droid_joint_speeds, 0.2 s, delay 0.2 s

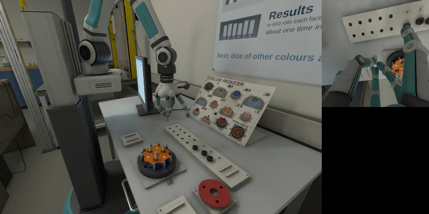R joints 40 21 132 1 27 101, 358 -242 158, 1 0 -100, -79 -62 -1, 6, tips 0 -11 146, 90 -29 145, 6 8 146, -7 9 146, -92 -30 144. Torso joints 671. Base. Camera 162 -835 436, 25 90 -37, 96 -28 -3

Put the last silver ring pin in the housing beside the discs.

[0.74, 0.16, -0.21, -0.02, 0.05, -0.68, 1.00, 0.000, 0.000, 0.000, 0.000, 0.000, 0.000, 0.000, 0.000, 0.000, 0.000, 0.000, 0.000, 0.000, 0.000, 0.000, 0.000, 0.000, 0.000, 0.00]
